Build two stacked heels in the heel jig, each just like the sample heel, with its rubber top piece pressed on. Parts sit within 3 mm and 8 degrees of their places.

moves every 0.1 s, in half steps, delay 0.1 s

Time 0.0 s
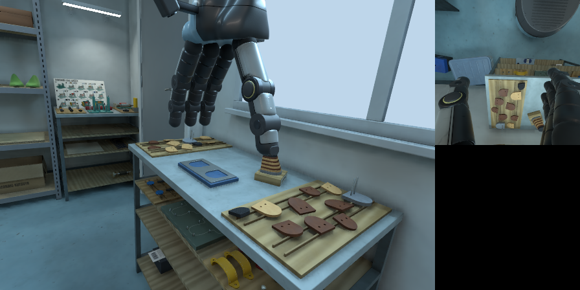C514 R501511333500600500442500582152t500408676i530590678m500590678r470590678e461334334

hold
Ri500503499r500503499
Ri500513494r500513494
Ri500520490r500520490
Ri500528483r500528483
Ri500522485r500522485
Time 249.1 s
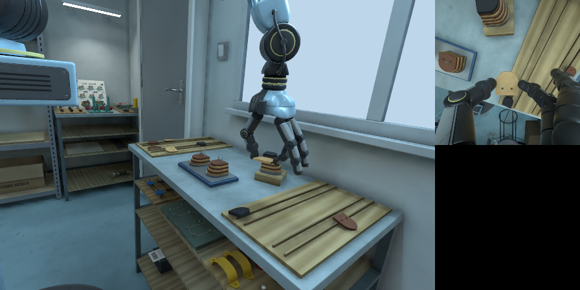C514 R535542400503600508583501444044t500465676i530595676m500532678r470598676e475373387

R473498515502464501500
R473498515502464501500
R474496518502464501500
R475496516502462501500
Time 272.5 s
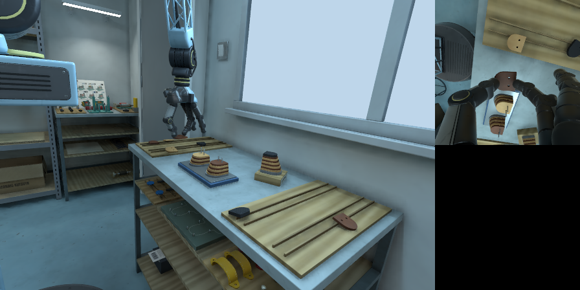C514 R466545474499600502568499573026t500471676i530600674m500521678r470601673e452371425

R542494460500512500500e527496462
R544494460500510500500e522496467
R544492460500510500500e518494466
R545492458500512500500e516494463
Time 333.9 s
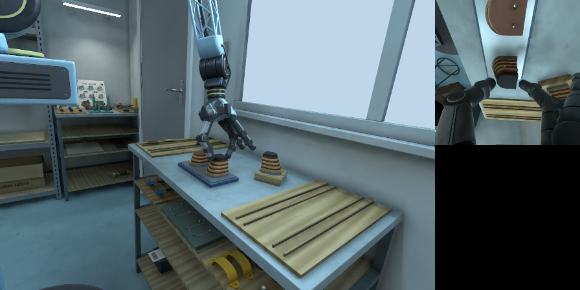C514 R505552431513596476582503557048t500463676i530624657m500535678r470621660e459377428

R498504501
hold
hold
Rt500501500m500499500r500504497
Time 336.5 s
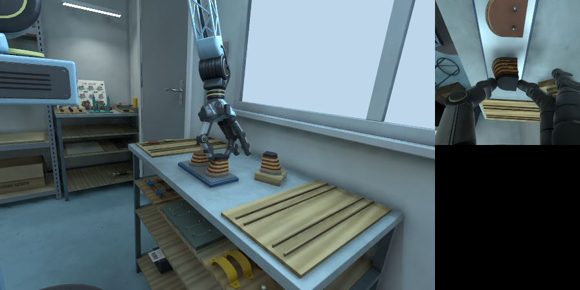C514 R504552432513596476582503557039t500467676i530597675m500529678r470598675e459378428

hold
R500498500
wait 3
R500500500
hold
R500502500
R500502500
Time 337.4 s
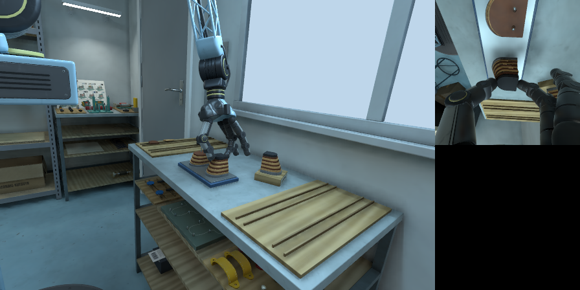C514 R504552432513596476582503557039t500467676i530595676m500529678r470595676e459378428

R500502500
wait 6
Rt500505499m500493498
Rt500501500m500498500
Rt500499500m500501500
hold
Rt500499500m500501500
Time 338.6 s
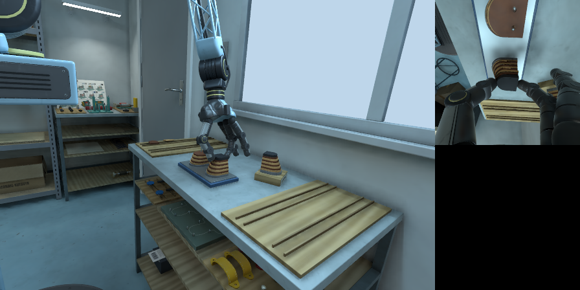C514 R504553432513596476582503557042t500465676i530595676m500531678r470595676e459378429

R500502500t500499500m500501500
Rt500496500m500504500
R500500500t500495500
Rt500497500i500505497m500504500r500505497
Rt500499500i500516492r500516492
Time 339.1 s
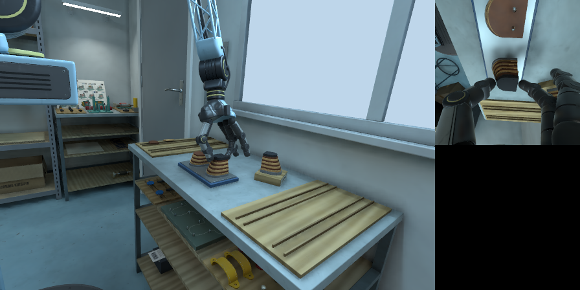C514 R504553432513596476582503557049t500462676i530595676m500534678r470595676e459378429

Ri500517491r500517491
Ri500520487r500520487
Ri500515489r500514489
Ri500512491r500511491
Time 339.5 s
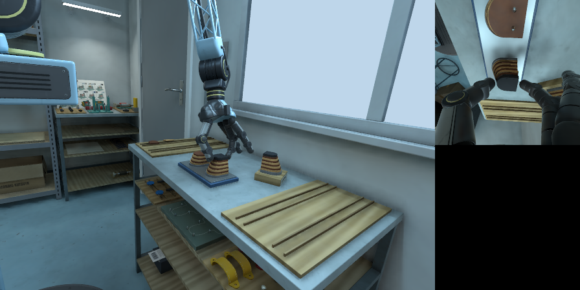C514 R504553432513596476582503557051t500462676i530615665m500536678r470615665e459378429

Rr500507495
hold
Ri500501499
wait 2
R499490502
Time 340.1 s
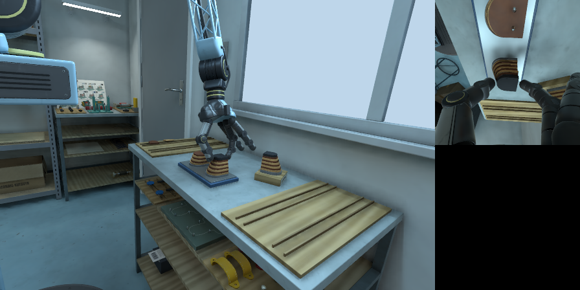C514 R504553432513596476582503557051t500462676i530623658m500536678r470624657e459378429

R496480505
R490466512502500501500i500502498
R485458525504500501500
R471462544504500501500
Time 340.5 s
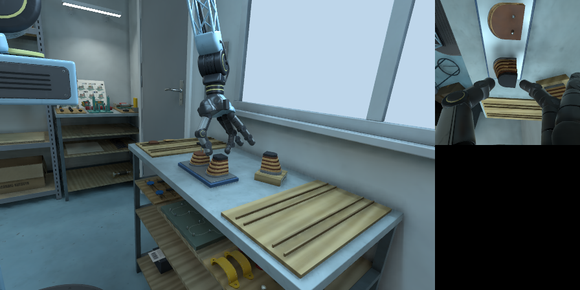C514 R503547434513596477582503557051t500462676i530623658m500536678r470624657e457375427

R460474562505500504500
R453486574507500504500
R452494578507500504500
R449500581507498506500
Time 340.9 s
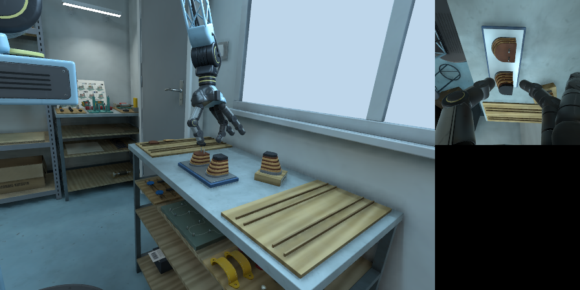C514 R494542448511598481582501557051t500462676i530623659m500536678r470624657e451371426

R450502584507498506500
R449500581509500505500
R445500578509500505500e489506516
R447504579507500504500e493510519
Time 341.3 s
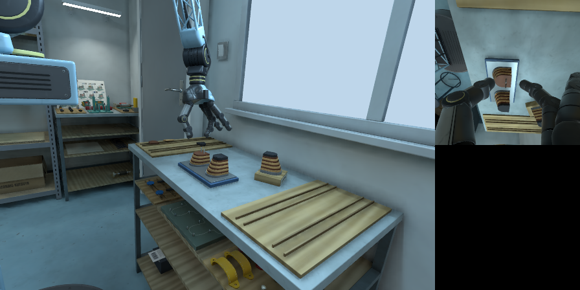C514 R482542466508599486582501557051t500462676i530623659m500536678r470624657e447371430

R453506578507500504500e493512525
R453508578507500504500e492514529
R453510578507500504500
R453512580505498504500
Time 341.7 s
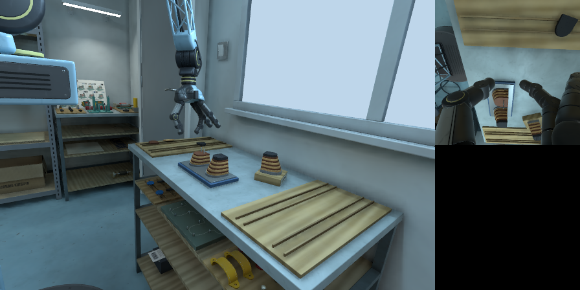C514 R472544483505599491582501558051t500462676i530623659m500536678r470624657e445374436

R453514580506498502500
R453514578506500502500
R452514576508500502500
R452514576507500504500
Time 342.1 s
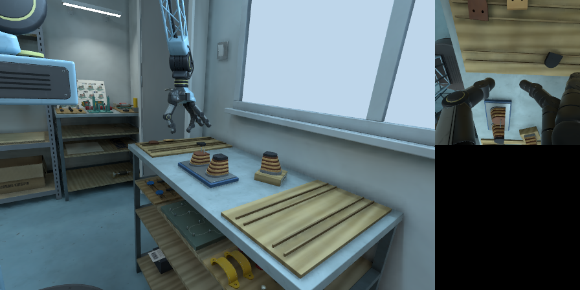C514 R461547501504600494582500558051t500462676i530623659m500536678r470624657e442379445

R451514580505500504500
R455516579506498502500
R456518575506498502500
R455522573506500502500e490536537
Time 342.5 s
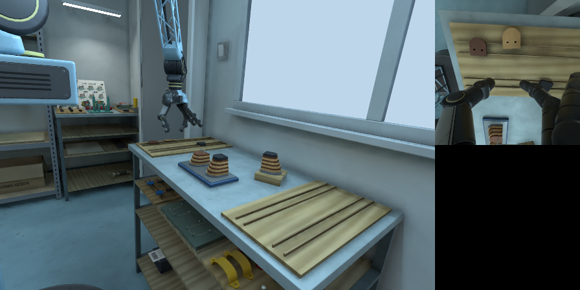C514 R451550518502600498581500559051t500462676i530623659m500536678r470624657e438386454

R458530569506500502500e491542539
R466536557
R474536541
R485530525502500501500
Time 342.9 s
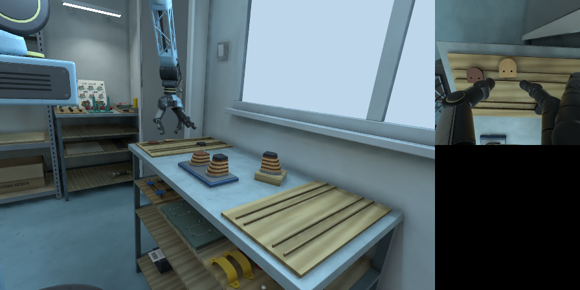C514 R442557532501600500581499559051t500462676i530623659m500536678r470624657e435394462

R494520513
R499508504
R500502500
hold
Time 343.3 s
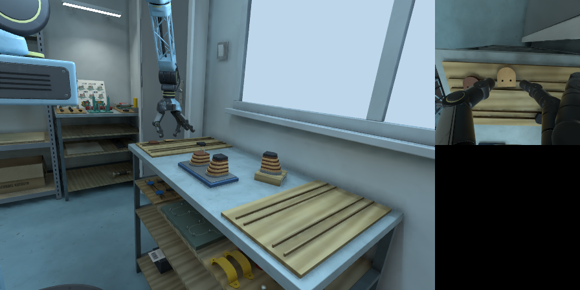C514 R441561535501600500581499559051t500462676i530623659m500536678r470624657e434399466

hold
R499502498
R499506498
R498508499
R498510499
